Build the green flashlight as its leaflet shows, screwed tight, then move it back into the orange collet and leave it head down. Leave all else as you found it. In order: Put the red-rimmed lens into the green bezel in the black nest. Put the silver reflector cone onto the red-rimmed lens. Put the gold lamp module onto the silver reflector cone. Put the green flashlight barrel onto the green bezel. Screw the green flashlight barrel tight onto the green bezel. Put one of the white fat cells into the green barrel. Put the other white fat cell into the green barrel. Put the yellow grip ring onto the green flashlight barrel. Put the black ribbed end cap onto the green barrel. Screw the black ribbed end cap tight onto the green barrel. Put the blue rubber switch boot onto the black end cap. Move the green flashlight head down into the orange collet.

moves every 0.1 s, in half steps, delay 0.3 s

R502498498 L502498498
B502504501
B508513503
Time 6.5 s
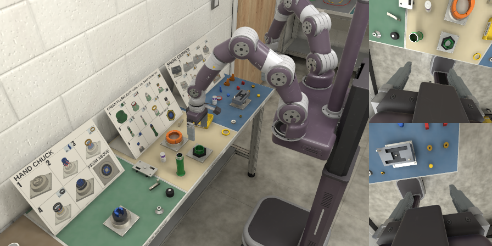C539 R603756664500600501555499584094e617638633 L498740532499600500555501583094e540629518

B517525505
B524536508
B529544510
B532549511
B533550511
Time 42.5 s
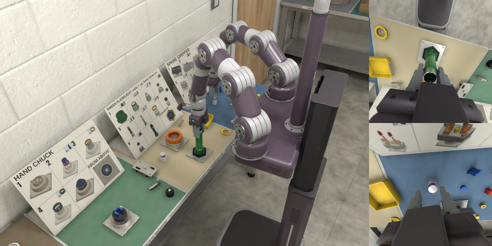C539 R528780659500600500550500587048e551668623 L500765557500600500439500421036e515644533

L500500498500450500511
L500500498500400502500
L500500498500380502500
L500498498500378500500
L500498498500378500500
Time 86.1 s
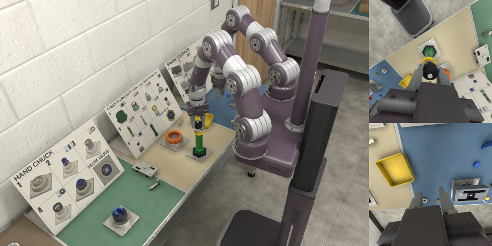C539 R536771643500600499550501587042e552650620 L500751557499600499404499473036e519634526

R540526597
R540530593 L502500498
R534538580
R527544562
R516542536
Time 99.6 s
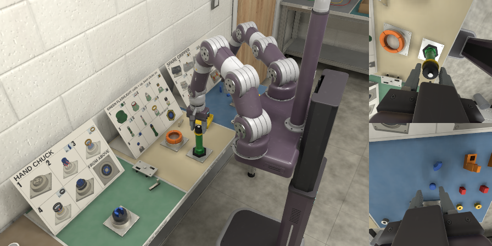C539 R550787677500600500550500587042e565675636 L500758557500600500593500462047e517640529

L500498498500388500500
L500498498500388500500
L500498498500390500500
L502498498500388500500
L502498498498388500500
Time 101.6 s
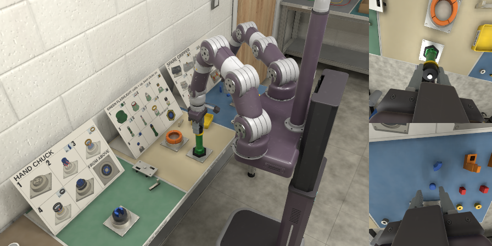C539 R550787678500600500550500587042e565675636 L500758557500600500562500579036e517639529

L501500496500622500500
L501500496500622500500
L501500496500622500500
L501500496500622498500
L501500496500622498500
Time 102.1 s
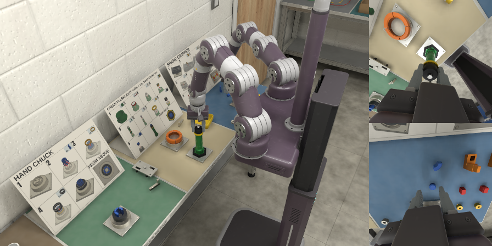C539 R550787677500600500550500587042e565675636 L500758557500600500595500468036e517639529

L501500496498622500500
L501500496498622500500
L501500494498622498500
L501500494498622498500
L501500494498614500500
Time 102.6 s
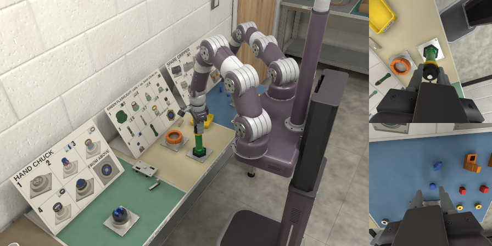C539 R550787677500600500550500587042e565675636 L500758557500600501523501403036e517639529

L499500494498572500500
L499500496498526500500
L499500496498504500500
hold
hold
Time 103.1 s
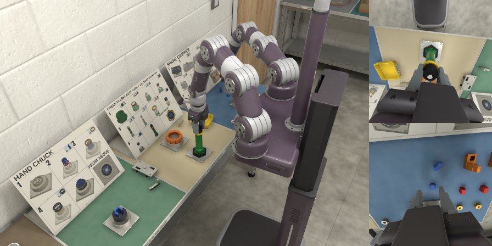C539 R550787677500600500550500587042e565675636 L500758557500600501431501428036e517639529

hold
L499500496498450500511
L499500496498400500500
L500498498498378500500
L500498498498378500500
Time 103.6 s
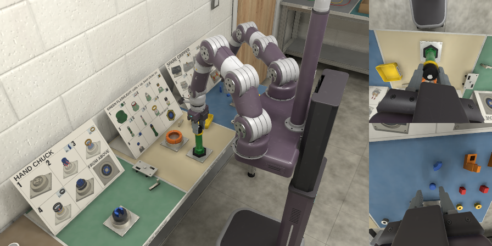C539 R550787677500600500550500587042e565676636 L500758557500600501430501428036e517639529

L500498498498378500500
L500498498498380500500
L502498498498380500500
L502498498500378500500
L502498498500378502500
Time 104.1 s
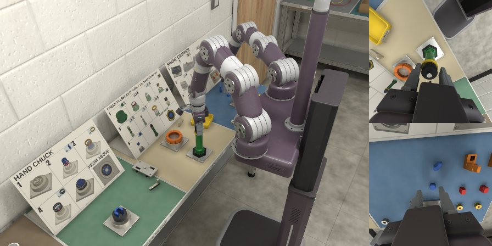C539 R550787677500600500550500587042e565675636 L500759557500600500526500403047e517639529

L500498498498380500500
L500498498500380500500
L500498498500380500500
L502500498500378500500
L502500498500378500500
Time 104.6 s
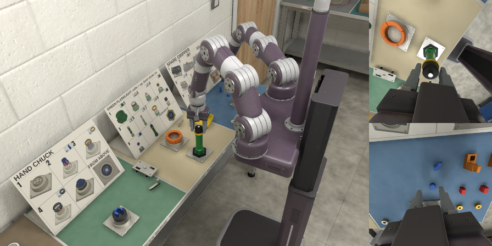C539 R550787677500600500550500587042e565675636 L500758557500600500600500491047e517639529

L501498496500380500500
L501498496498380500500
L502498498498380500500
L500498498500380500500
L500498498500380500500
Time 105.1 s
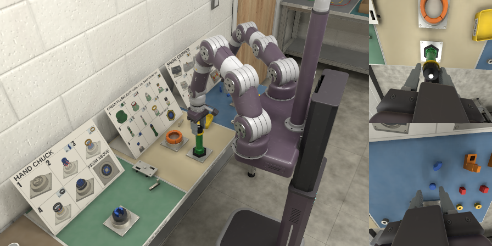C539 R550787677500600500550500587042e565675636 L500759557500600500561500580047e517639529

L502500498500380500500
L502500498500378502500
L501498496500388502482
L502498498500432500500
L502498498500484500500
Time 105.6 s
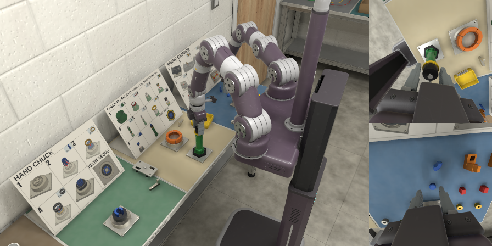C539 R550787677500600500550500587042e565675636 L500759557500600500446500584047e517639530

L500498498500546500500
L500498498500594500500
L502500498502616500500
L501500496502618500500
L501500496500618500500
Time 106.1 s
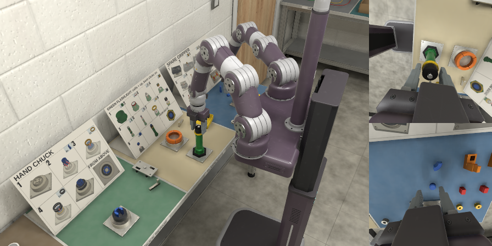C539 R550787677500600500550500587042e565675636 L500758557500600500425500566047e517639529

L501500496500618498492
L501500496500620498500
L501500496500620498500
L501500496500618498500
L501500496500618500500
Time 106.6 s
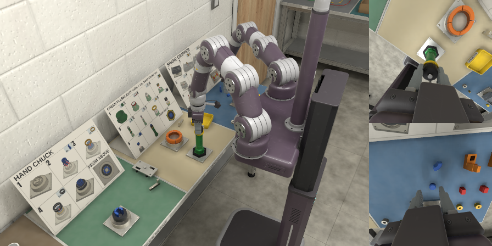C539 R550787677500600500550500587042e565676636 L500758557499600500523500597036e517639529

L501500496500618500500
L501500496500620500500
L501500496498620500500
L501500496498618500500
L501500494498618500500
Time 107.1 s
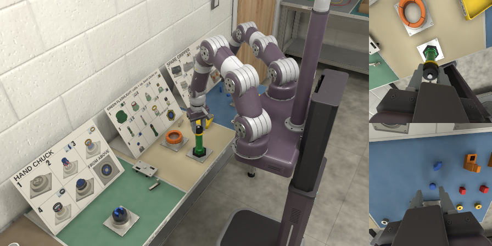C539 R550787677500600500550500587042e565675636 L500758557500600501597500525036e517639529

L501500494500620498500
L501500496500620498500
L501500496498620500500
L501500496498618500500
L501500494498618500500
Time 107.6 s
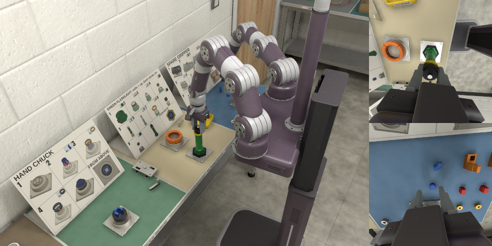C539 R550787677500600500550500587042e565675636 L500758557500600501566501425036e517639529

L501500494498620500500
L501500494498614500500
L499500496500580500500
L499500496498546500500
L501500496498520500500
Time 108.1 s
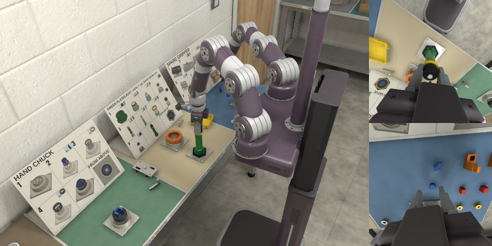C539 R550787677500600500550500587042e565675636 L500759557500600500455500411037e517640529

hold
hold
R504508499 L500498498500502500500
R507522503
R507530503
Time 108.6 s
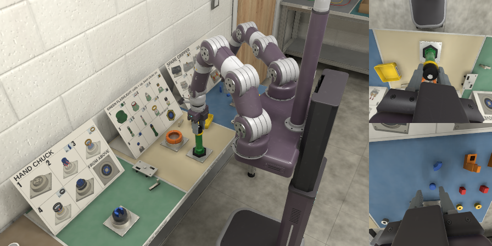C539 R550787677500600500550500587042e565675636 L500759557500600500431500427037e517640529

R505532503
R502524502
R502516498500500500468 L500498498500502500517
hold
R502500498
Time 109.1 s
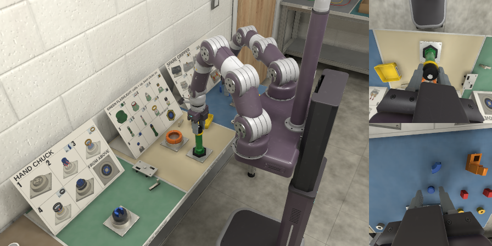C539 R551793679501600500550500587042e566682637 L500759557500600500431500427037e517640529

hold
L501496496500498500500
R500496498 L501482496500490500500
R500490498502500500496 L499466496500476500506
R502478498502500502505 L496456488500444500500
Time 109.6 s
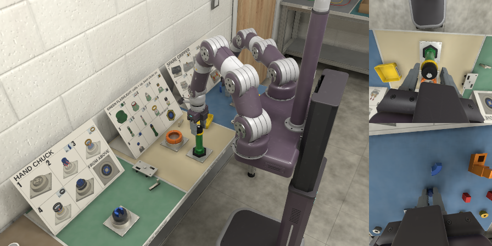C539 R552796679501600499550500587014e566684637 L500759557500600500431500428054e517640529

R501464494 L488454480500414500500
R496448487 L478464467500400500500
R489436471498500498500 L470476456500396500500
R479438445 L467488449498396500500
R469446422 L465494447498396500500
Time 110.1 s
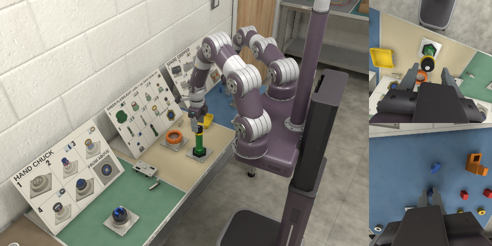C539 R552792679500600501550500587014e566680637 L499750555500600500463500407060e518634524

R464456409 L465500447498396500500
R463460403 L465500449498396500500
R463464399 L467502449498396500500
R461466399 L467502449498396500500
R461466401 L465502449498396502500
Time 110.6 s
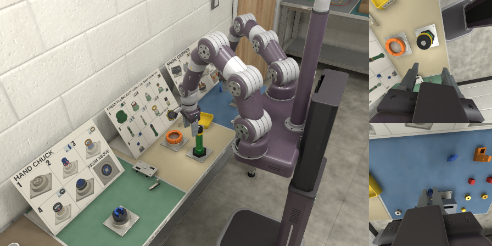C539 R545778664500600501550499587014e560661630 L490747543500600500556500417060e514630516

R461466401 L465502449498396502500
R461468399 L467502447498396500500
R461468401 L467500447498396500500
R461466399 L465500449498396500500
R461466401500500500500 L467502451498400500500
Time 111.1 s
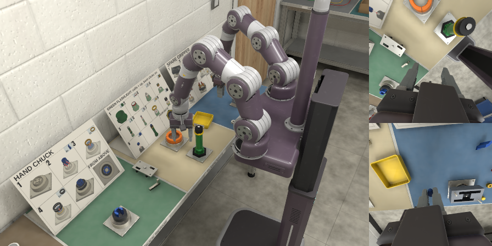C539 R534769638500600500550500587014e551648616 L480748530500600500600500499060e508630509

R461466401 L473502458498416502500
R461466401 L481500469498438502500
R462468403 L491500483500466500500
R463468403 L497498494500488500500
R462468403
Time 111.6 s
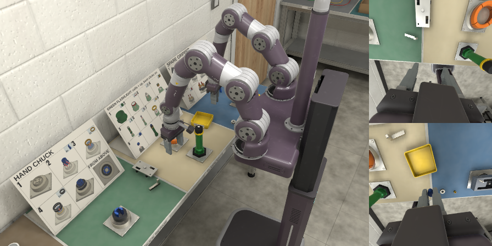C539 R523760612500600501550499587014e543638597 L472748517500600500562500578060e503631502

R461468401 L502498500
R461468401
R462466403
R462468403
R462472405
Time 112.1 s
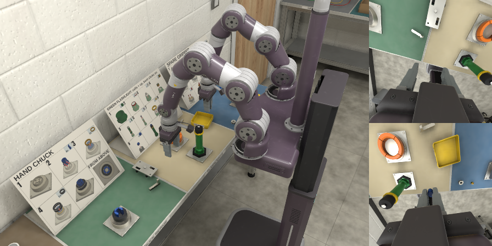C539 R511751584500600501550499587014e540630574 L470748515500600500550500587060e502631501

R466482418
R473494434
R485510460
R495520483
R499516496
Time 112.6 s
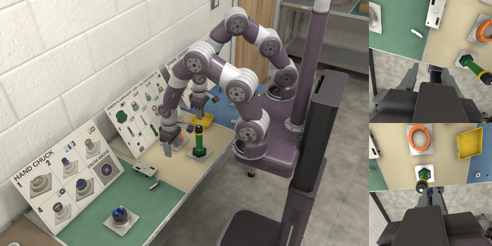C539 R502744563500600501550499587014e540629562 L470748515500600500550500587060e502631501

R502506500500500500500
hold
hold
hold
hold
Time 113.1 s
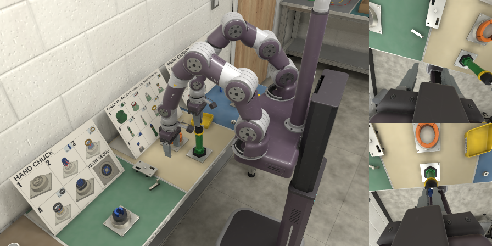C539 R500748557500600500550500587014e537632559 L470748515500600500550500587060e502631501

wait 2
R502498500500500500490
hold
L504498501
L505498503
L505498503
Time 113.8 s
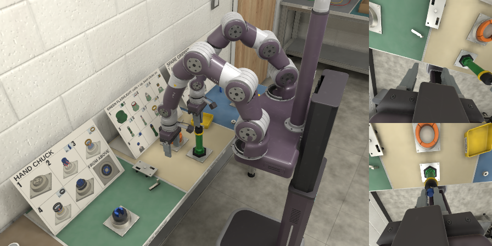C539 R500748557501600500550500587018e537632559 L470748515500600500550500587060e502631501

hold
hold
hold
R502502502
R504506501
R504508501
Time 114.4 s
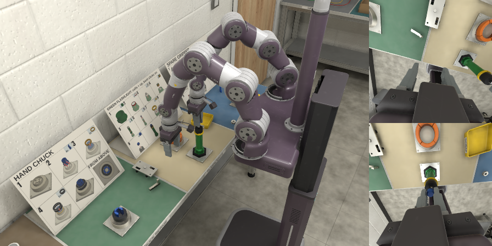C539 R500748557501600500550500587019e537632559 L470748515500600500550500587060e502631501

R506510501
R504510501
R504508501
R502504502500506502500
R502502500500522502500
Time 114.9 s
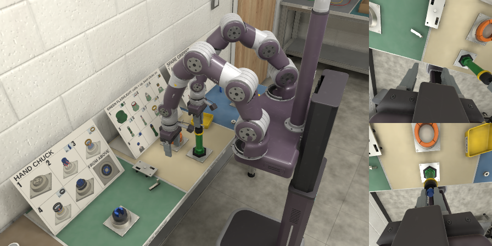C539 R500750557501600500550500587019e536633559 L470748515500600500550500587060e502631501

R502500500500534500500
R502500500500536500500
R502500502500538500500
R502502502500538500500
R504502499500530500500
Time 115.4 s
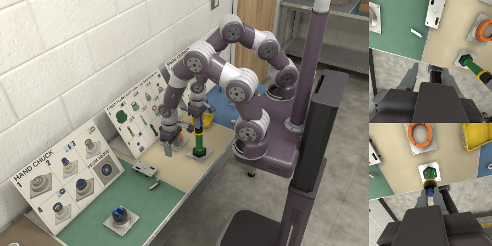C539 R500751557500600500564500577019e535634559 L470748515500600500550500587060e502631501

R504502499
R502502500500496500500
R502502502500480500500
R502502502500468500500
R502502500500462500500
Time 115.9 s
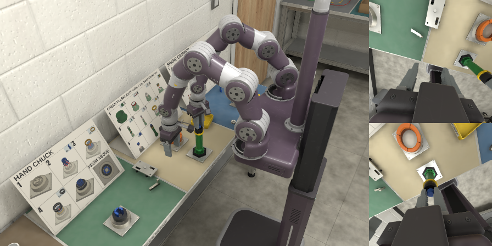C539 R500752557500600500579500561019e535634559 L470748515500600500550500587060e502631501

R502502500500462500500
R502504502500462500500
R502504502500470500500
R502498500500502500500
hold
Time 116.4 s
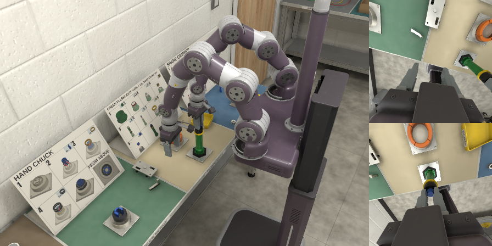C539 R500753557501600500559500581019e534635559 L470748515500600500550500587060e502631501

hold
hold
hold
R502500502
hold
R502502500
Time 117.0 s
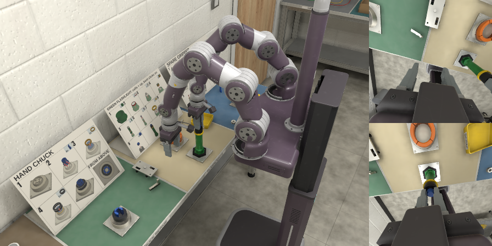C539 R500752557501600500556500583019e534635559 L470748515500600500550500587060e502631501

R502504500
R502508502
R502510502
hold
R502512502
R502512502
hold
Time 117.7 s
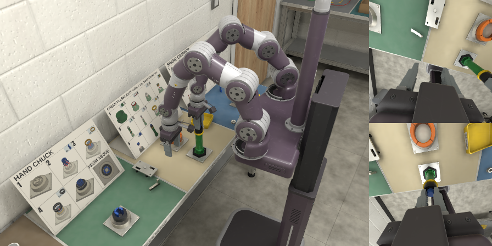C539 R500753557500600500556500583019e534635559 L471748515500600500550500587060e502631501

hold
R502506502
R502500502500500500535
hold
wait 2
R504498499
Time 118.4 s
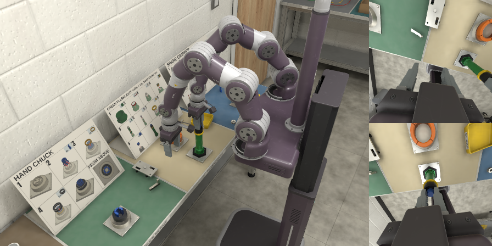C539 R500753557500600499557500583030e534635559 L470749515500600500550500587060e502631501

R502510500
R502522500
R502524502
R502518502
hold
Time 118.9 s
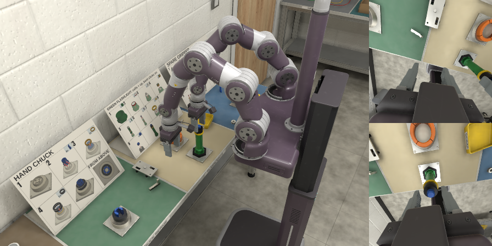C539 R500755557501600500556500583054e533637559 L471748515500600500550500587060e502631501

hold
R502498500
R502500500500500500473
hold
hold
